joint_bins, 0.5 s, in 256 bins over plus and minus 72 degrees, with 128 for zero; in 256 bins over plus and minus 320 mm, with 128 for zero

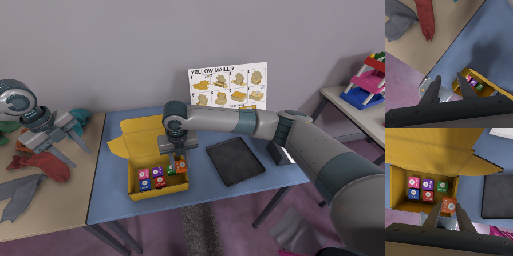R joints 62 23 -77 108 65 -99 79, 524 -53 893, 0 -1 -100, 2 -100 1, 42. L joints 104 52 -118 110 97 -64 -80, 563 280 991, 0 -14 -99, 72 -69 10, 50. Torso joints 789. Base. Camera 135 -15 1514, 67 -15 -73, -21 -98 0

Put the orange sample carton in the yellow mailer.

120 124 121 117 118 139 124 72 128 128 128 128 128 128 128 99 128 128 128 128
